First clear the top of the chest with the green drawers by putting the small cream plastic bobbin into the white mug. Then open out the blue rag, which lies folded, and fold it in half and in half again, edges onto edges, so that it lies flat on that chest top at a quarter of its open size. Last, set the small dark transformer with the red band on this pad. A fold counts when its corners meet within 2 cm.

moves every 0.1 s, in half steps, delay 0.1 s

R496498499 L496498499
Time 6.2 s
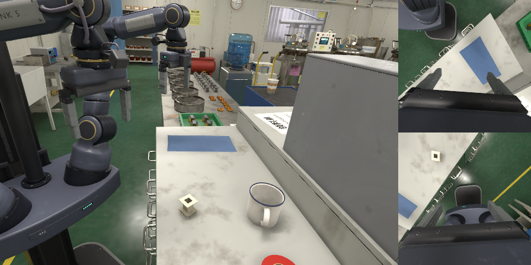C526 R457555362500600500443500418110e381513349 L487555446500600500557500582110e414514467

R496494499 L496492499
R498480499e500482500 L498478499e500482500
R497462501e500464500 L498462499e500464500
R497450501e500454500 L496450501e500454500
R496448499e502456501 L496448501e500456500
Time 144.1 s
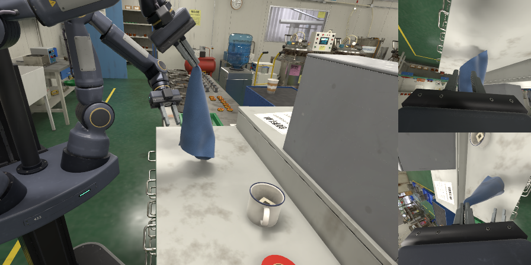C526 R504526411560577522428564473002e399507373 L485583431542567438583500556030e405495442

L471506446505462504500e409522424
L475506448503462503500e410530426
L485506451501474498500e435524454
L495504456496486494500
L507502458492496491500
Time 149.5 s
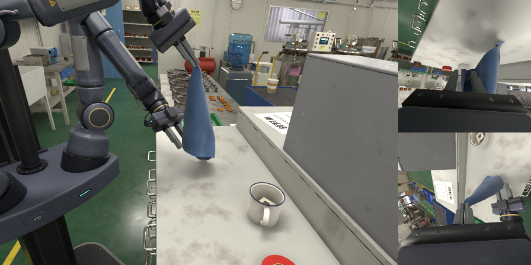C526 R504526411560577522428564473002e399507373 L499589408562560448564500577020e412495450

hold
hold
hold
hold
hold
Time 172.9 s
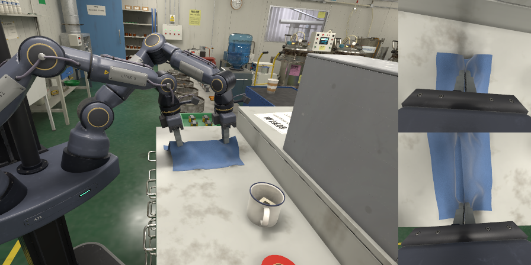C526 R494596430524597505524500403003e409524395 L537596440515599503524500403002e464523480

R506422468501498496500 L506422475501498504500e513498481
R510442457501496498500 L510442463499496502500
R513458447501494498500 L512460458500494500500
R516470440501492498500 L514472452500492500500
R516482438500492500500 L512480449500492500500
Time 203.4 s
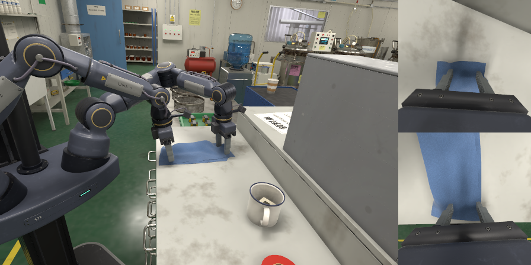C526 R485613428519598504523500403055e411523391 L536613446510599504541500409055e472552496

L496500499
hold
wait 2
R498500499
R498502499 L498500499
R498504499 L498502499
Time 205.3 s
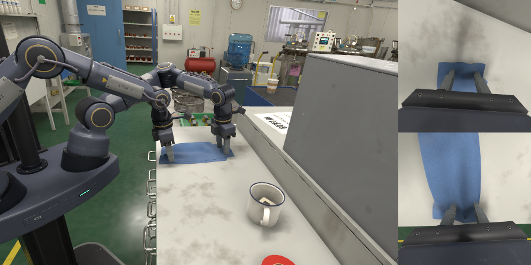C526 R486614428519598504522500403036e412524391 L536614446510599504541500409045e472552496

R496504499500500500490 L497504501500500500490
R496504499500500500490 L495504503500500500490
R496504499500500500490 L495502503502500501490
R496504499500500500490 L497502501501500503490
R496504499497500501492 L498502499500500500490
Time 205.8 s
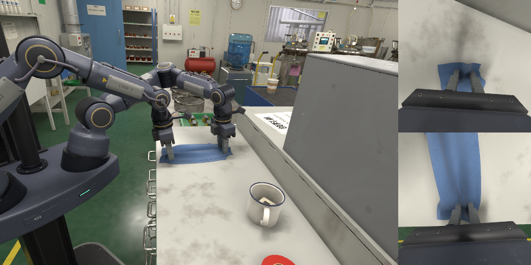C526 R486614428519598505522500403013e412524391 L536614446510599504541500409020e472552496

R494504498497500501494 L497504501500500500490
R494504498 L497502503500500500491
R495504496 L497502501502500501495
hold
R494506498
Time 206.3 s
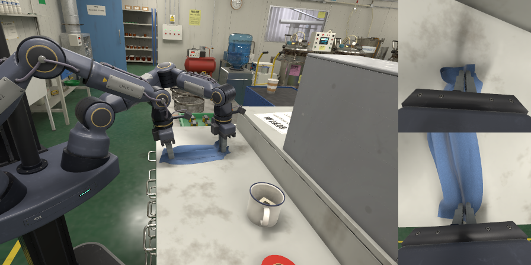C526 R486614428519598504523500403006e412524391 L536614446510599504541500409003e472552496

hold
L497504501
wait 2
R494504498500500500540
R495504496500500500540
R495504496499500502540
R494504498499500502540
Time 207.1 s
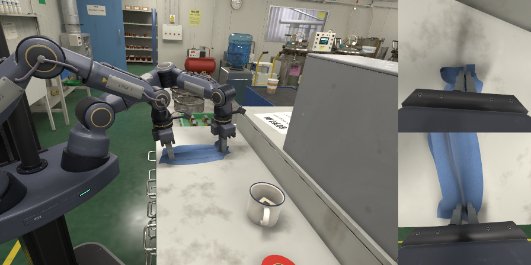C526 R486614428519598504523500403027e412524391 L536614446510599504541500409003e472552496

R494504500499500502532
hold
R494502498500500500500
R494504498
hold
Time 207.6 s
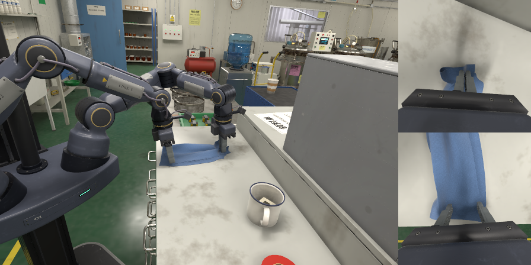C526 R486614428519598504523500403058e412524391 L536614446510599504541500409003e472552496

R496504499
hold
R496502499
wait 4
R494504500
hold
hold
R496504499499500502490
R496502499499500502490
R496502499500500500490
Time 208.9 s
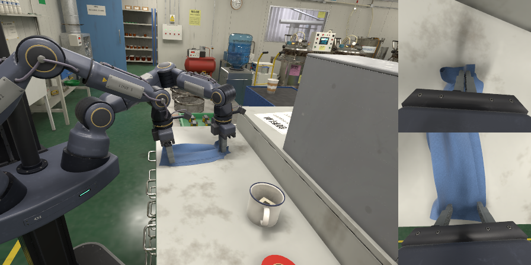C526 R486614428519598504523500403058e412524391 L536614446510599504541500409003e472552496

hold
R494502498500500500490
R494502498500500500490
R496502499500500500490
R496502499499500502490
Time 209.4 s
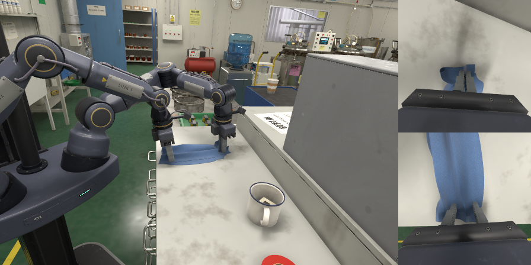C526 R486614428519598504523500403031e412524391 L536614446510599504541500409003e472552496

R496500501499500502490
R496502501500500500490
R496502499500500500490
R496500499500500500490
R496502499500500500494
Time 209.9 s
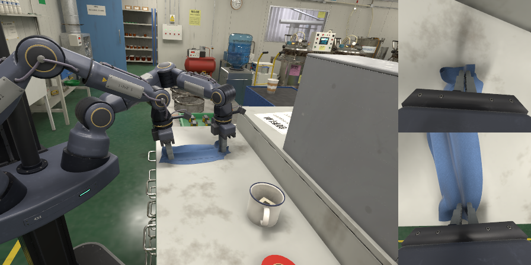C526 R486614428519598504523500403009e412524391 L536614446510599504541500409003e472552496

R496502499500500500495
hold
hold
R496500499
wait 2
L488486498499500502500
L477472494499502504500
L461470489499504504500
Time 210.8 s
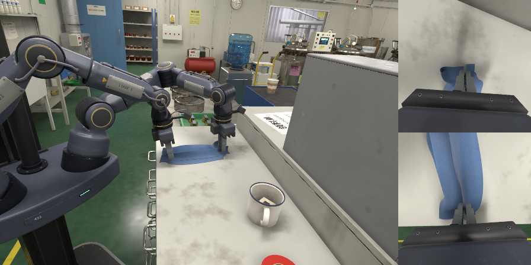C526 R486614428519598504523500403006e412524391 L534611445508600504540500408003e471550496

L449484483499506504500
L447498483498506506500e486498512
L454508485e490506511
L466520489499502504500
L477524493
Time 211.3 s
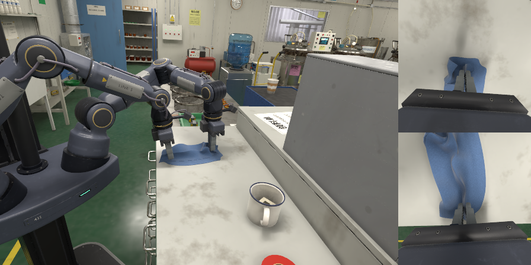C526 R486614428519598504523500403006e412524391 L523612441505600502537500407003e468549499

L489518496
L494506498
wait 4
L498502499
L498504499
hold
hold
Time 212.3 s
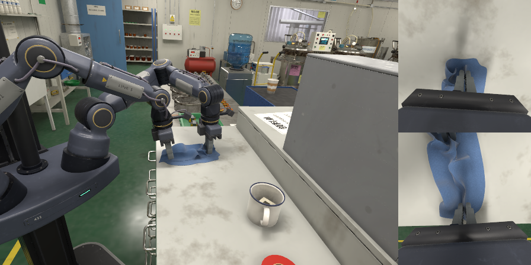C526 R486614428519598504523500403006e412524391 L522614441505600502537500407003e468549499

hold
R496490501501498498500
R494478498501496498500
R494470498501496498500
R494468498501496498500
R492470499501494498500
R492470499501494496500
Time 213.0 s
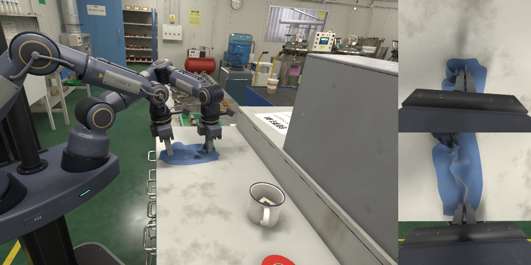C526 R485608428520598505526500403006e409520389 L522614441505600502537500407003e468549499

R490470497
R489472496501496498500
R489474496501496498500
R489472496501496498500
R489472496501496498500
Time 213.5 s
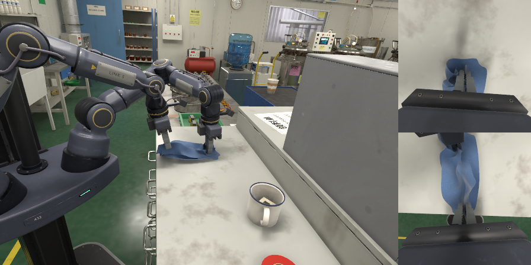C526 R483601427522597507529500404006e406516386 L522614441505600502537500407003e468549499

R487472496501496498500
R487472496501496498500
R488474498501496498500
R492484499
hold
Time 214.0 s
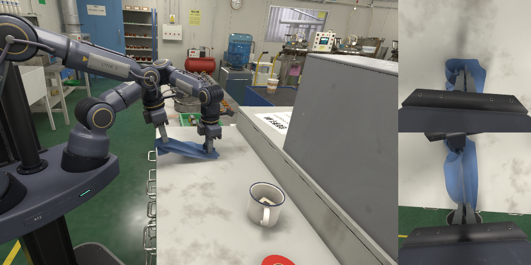C526 R481595426523597508532500405006e402513384 L521614441505600502536500407003e468549499

hold
hold
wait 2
R500516500502498492500 L503478503503500490500
R506534502506498483500 L507452504506502481500
R508542502507500477500 L506432502508502475500
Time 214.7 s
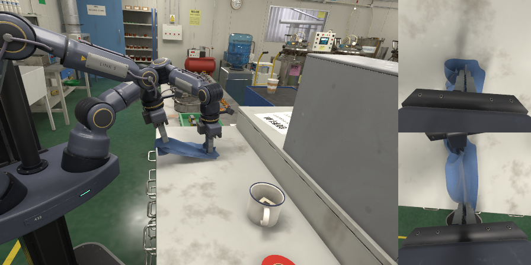C526 R482598427529595510533500406006e402512384 L522609441511599504536500407003e466546499

R508540502507500477500 L504430501508502475500e471458499
R508534502506500481500 L500432500508502475500e471462499
R508530502505500485500 L497432501510502476500e467460498
R506528502504500487500 L496434499510502476500e466458495
R504528501504500487500 L496434499508502475500e466462495
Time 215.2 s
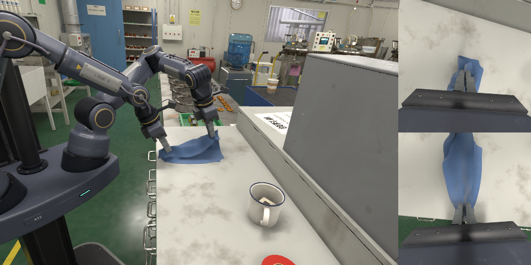C526 R484608428543589515533500406006e401513386 L523592442533594511534500406003e457534498

R506524502504498487500 L496440499507502477500e470468496
R504520501504498489500 L496450499506502481500e476476496
L496470499
hold
R498500499
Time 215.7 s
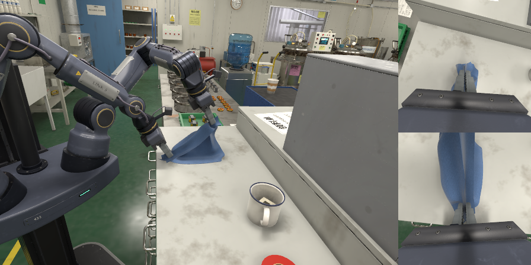C526 R485611428550585518533500406006e401514389 L523582442544588515533499406003e452529497

hold
hold
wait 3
R498500499500500500522 L498498499501500498500
hold
hold
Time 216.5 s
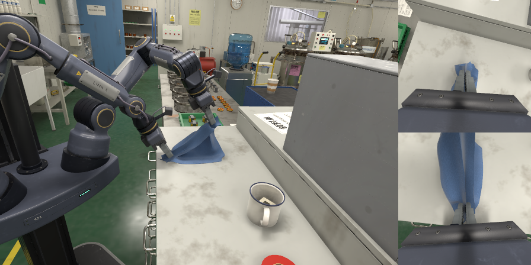C526 R485612428549585517533500406006e401514389 L523582441545588515533499406003e452529497

hold
hold
hold
hold
hold
R499494502 L498482499
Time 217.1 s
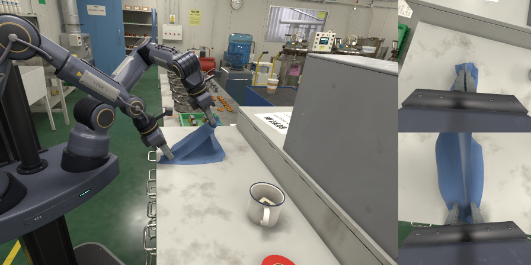C526 R485612428549585517533500406028e401514389 L523582442545588515533499406003e452529497

R501490503501502498500 L500468500
R503488503 L502460501502500501500
R504488501 L503462503
R506488502 L502462501
R504488501 L502466501
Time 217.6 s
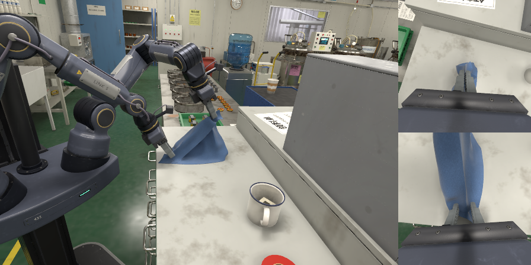C526 R487610429550585517533500405028e401514389 L524574442544588516533500406003e451526495

L500478500
R498496499
hold
hold
hold
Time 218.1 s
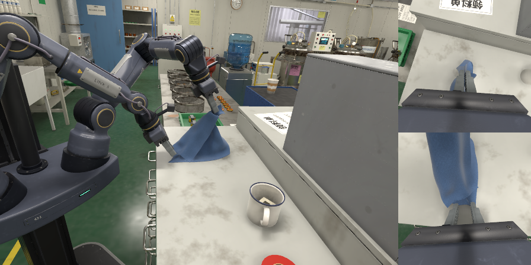C526 R487609429550585517533500405028e401514388 L524571442544588516533500406003e451525495

hold
hold
hold
hold
hold
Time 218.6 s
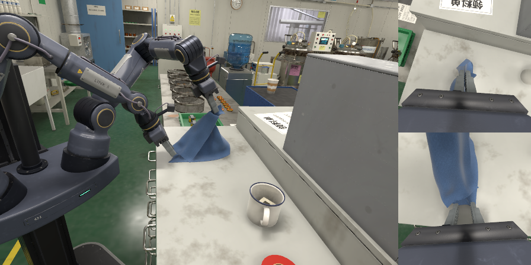C526 R487609429550585517533500405028e401514389 L524571442544588516533500406003e451525495

hold
hold
hold
hold
hold
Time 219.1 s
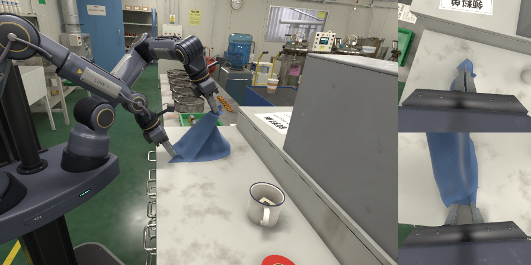C526 R487609429550585517533500405028e401514389 L524571442544588516533500406003e451525495

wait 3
R492492498499502504527 L511480510498498506500
R487486496498504508500 L527460519497496510500
R482482496496504511500 L536448524496494511500
R483480494496504513500 L537448527496494513500e530502480
R485478495495504515500 L534454524494496511500e532506479
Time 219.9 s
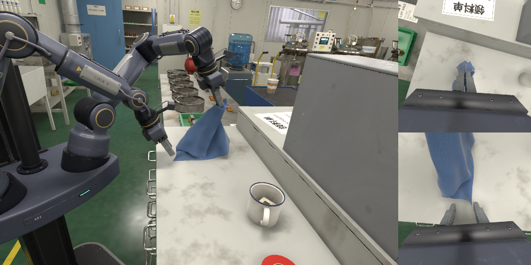C526 R486607428546587515531500405049e400513388 L529564445539591515535500406003e453525492

R489478496494504517500 L533460521495496509500e532506479
R490478497494506519500 L530464518497498510500e532504475
R494476498496506520500 L527468515497500510500e526496473
R496484499 L516480508
R496492499499500504500
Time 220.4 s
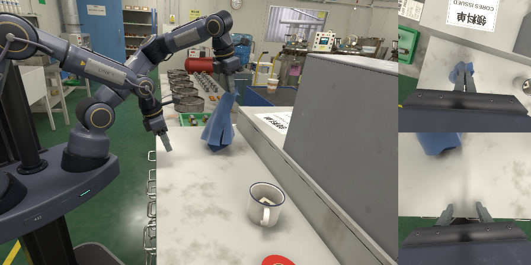C526 R483601427532594509526500404055e402514387 L539555451529595512537500407003e461526486

R494500500499500502500 L496496501
hold
hold
R498498499
hold
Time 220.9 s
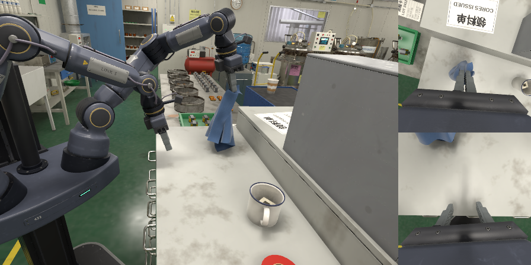C526 R483600427530595508526500403055e402514387 L539553451529595512537500407003e462525485

hold
hold
hold
hold
hold
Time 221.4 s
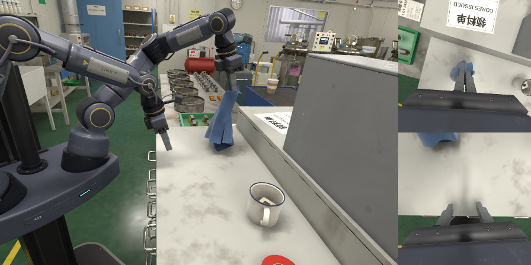C526 R483600427530595508526500403055e402514387 L539554451529595512537500407003e462525485

hold
hold
hold
hold
hold
